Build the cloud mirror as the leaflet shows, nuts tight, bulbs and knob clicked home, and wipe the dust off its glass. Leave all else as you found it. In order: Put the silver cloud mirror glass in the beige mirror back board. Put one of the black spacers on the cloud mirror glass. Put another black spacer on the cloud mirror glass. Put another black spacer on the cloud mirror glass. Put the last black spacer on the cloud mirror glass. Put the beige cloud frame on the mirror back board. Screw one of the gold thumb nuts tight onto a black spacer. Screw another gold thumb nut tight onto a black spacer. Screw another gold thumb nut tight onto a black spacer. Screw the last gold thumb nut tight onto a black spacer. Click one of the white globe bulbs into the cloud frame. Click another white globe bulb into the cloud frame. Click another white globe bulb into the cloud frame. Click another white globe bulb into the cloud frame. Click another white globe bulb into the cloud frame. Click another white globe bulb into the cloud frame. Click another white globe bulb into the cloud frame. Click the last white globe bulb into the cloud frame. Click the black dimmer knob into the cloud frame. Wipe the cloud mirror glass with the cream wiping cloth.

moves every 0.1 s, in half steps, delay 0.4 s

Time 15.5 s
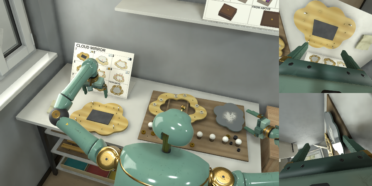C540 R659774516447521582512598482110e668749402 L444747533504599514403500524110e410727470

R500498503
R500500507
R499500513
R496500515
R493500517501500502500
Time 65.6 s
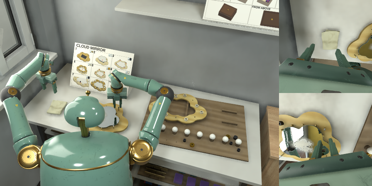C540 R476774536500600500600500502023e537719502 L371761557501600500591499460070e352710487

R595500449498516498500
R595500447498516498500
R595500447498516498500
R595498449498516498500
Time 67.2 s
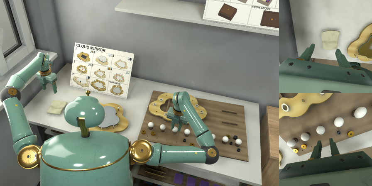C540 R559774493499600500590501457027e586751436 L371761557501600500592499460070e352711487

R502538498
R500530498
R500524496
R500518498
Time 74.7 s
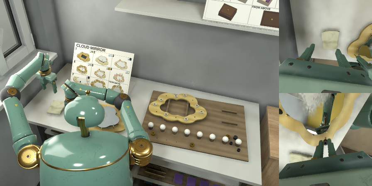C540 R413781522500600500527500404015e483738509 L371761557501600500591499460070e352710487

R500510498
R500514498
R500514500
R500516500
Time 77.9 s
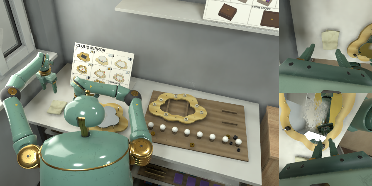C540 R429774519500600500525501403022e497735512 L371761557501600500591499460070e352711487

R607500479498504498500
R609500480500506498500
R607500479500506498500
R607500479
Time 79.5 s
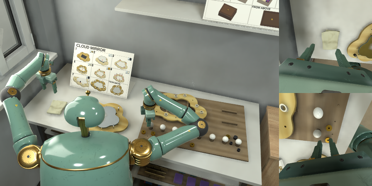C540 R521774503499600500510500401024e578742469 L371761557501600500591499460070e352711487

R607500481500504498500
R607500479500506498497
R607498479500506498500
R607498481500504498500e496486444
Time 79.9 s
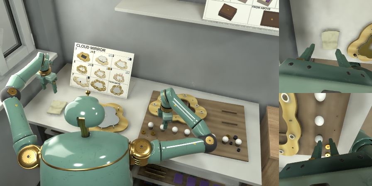C540 R544774499499600500507500400024e585745448 L371761557501600500591499460070e352711487

R607498481500504498500e494474448
R607498481500506496500
R607498481500506496500
R607500481500506498500
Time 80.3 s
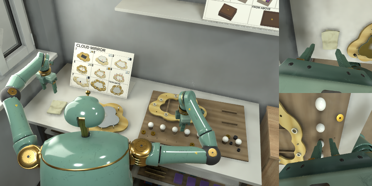C540 R570774495499600500503500400025e585746429 L371761557501600500592499460070e352711487

R607500483
R607498481500504498500
R607498481500506498500
R609498480500506498504
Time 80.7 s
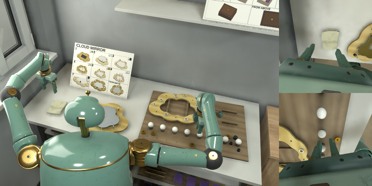C540 R590774491499600500500500400025e584742423 L371761557501600500592499460070e352711487

R609500480500504496500
R601504481500504496497
R577524485
R547544489500502498500
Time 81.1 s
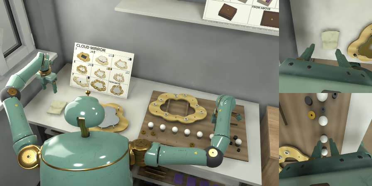C540 R613774487499600500496500400027e584739423 L371761557501600500591499460070e352711487

R524548494
R510542497
R504534500
R502528500
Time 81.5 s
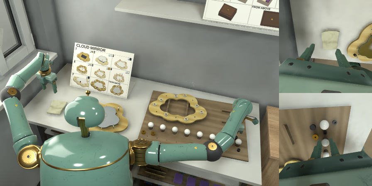C540 R631777484499600500494500400026e585738431 L371761557501600500591499460070e352711487

R500522498
R500516498
R500510498
R500506500
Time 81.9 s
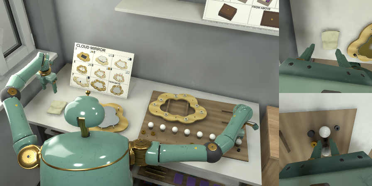C540 R633786484500600500493500400026e585741431 L371761557501600500591499460070e352711487

hold
R500500498
hold
hold
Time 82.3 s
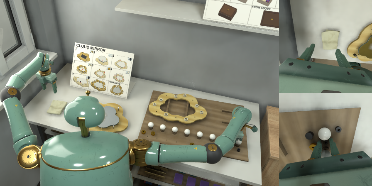C540 R633790484500600500493500400026e585741430 L371761557501600500591499460070e352711487

hold
R500498500500500500474
hold
hold
hold
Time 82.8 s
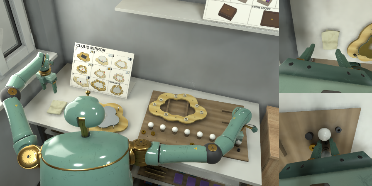C540 R633790483500600500493500400026e585741430 L371761557501600500591499460070e352711487

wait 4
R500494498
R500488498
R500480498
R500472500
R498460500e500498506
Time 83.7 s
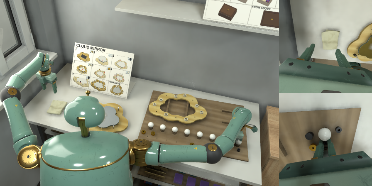C540 R633790484500600500493500400015e585741430 L371761557501600500591499460070e352711487

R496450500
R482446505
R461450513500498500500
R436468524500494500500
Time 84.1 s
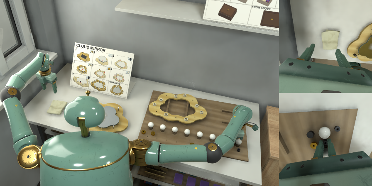C540 R633785484500600500493500400015e585740431 L371761557501600500591499460070e352711487

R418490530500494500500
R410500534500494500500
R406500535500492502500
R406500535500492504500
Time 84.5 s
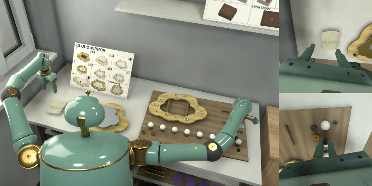C540 R629775485500600500494500400015e585738431 L371761557501600500591499460070e352711487

R406500535500492502500
R406500537500492502500
R406500537500492502500
R406500537500492502500
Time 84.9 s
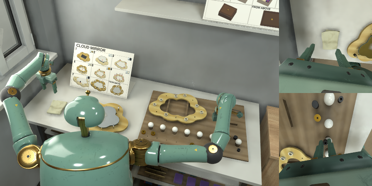C540 R610773493501600500499500400015e585738428 L371761557501600500592499460070e352711487

R406500535500494502500
R404500535500494502500
R404500535500492502500
R406502535500492502500
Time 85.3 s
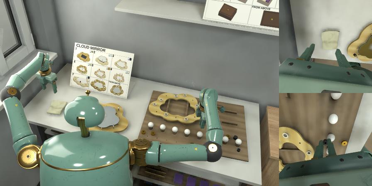C540 R590773501501600500505500400015e585740432 L371761557501600500592499460070e352711487

R406502535500492502500
R406500537500492502500
R406498537500492502500e480516582
R406498537500492500500e475500578
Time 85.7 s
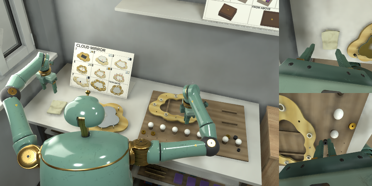C540 R570774508501600500510500401015e585743442 L371761557501600500591499460070e352711487

R406498535502494500500e471492574
R408498532500494502500e467486570
R408498532500492502500e463482569
R408498534502492502500e457478567
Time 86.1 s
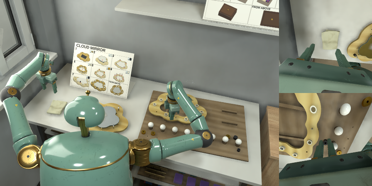C540 R546774518501600499517499401015e580748464 L371761557501600500591499460070e352711487

R406498537502492502500
R406498537500492502500
R408502536500494502500
R408500536502494502500
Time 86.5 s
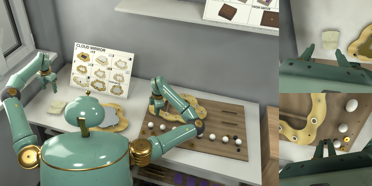C540 R529774524501600499521499402015e574745476 L371760557501600500591499460070e352711487

R408498534502492502500e432484557
R408500534500492502500
R408500534500492502500
R412500532500494502500
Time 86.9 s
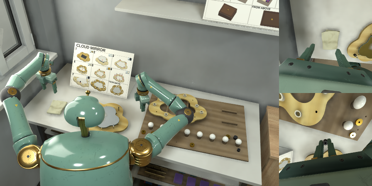C540 R508774532501600499527499404015e562743491 L371761557501600500592499460070e352711487

R422500529502494502500
R443506522
R465510514502498502500
R484506507500498502500
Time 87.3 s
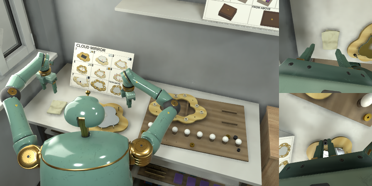C540 R488774540501600499532499405015e546740503 L371761557501600500591499460070e352711487

hold
hold
hold
hold
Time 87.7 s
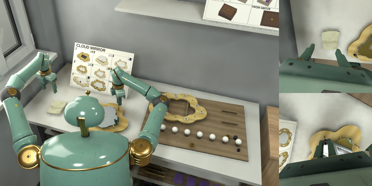C540 R475775545501600500535500406015e534740509 L371761557501600500591499460070e352711487

R500506498
R498514498
R498516498
R500516500
R500514500
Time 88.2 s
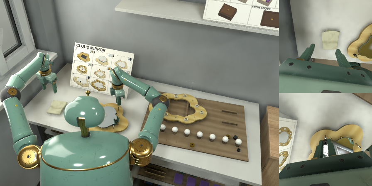C540 R475775546500600500536500407015e534740509 L371761557501600500591499460070e352711487

R500510498
R500508498
R500508498
R500508498
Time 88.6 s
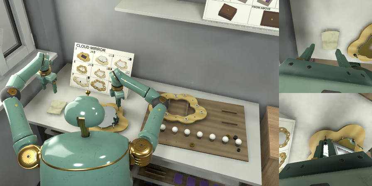C540 R474779546500600500536500407015e534742509 L371761557501600500591499460070e352711487

R500508498
hold
hold
hold
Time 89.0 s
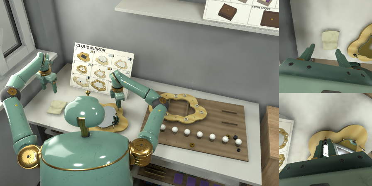C540 R474781546500600500536500407014e534744509 L371761557501600500591499460070e352711487

R500504500
R500510498
R500512498
R500512498
R500522498
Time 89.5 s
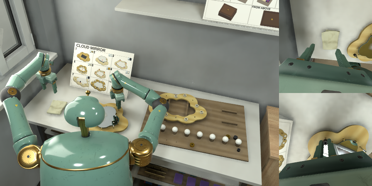C540 R474782546500600500536500407014e534745509 L371761557501600500591499460070e352711487

R500522500
R500512500
R498504500
R498502498
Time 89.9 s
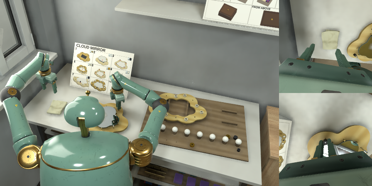C540 R474784545500600500535500407014e534746509 L371761557501600500591499460070e352711487

hold
hold
hold
R500498500500500500514
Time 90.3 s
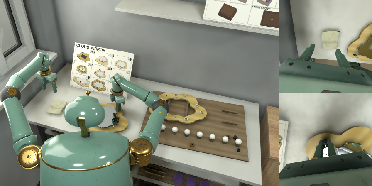C540 R474788546500600499535499407014e534748509 L371761557501600500591499460070e352711487

R500498500500500500508
hold
R500498498
hold
hold
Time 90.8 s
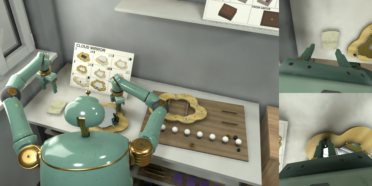C540 R474788546500600500536499407019e534749509 L371761557501600500591499460070e352711487

R500496498
R500490500
R500480500
R500470498
R500460498
R500450496
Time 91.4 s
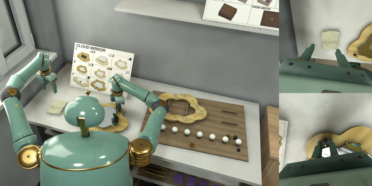C540 R474788546500600500536499407022e534749509 L371761557501600500592499460070e352711487

R517452489500498500500
R549464479500492500500
R576480469500488500500
R589492460500486500500
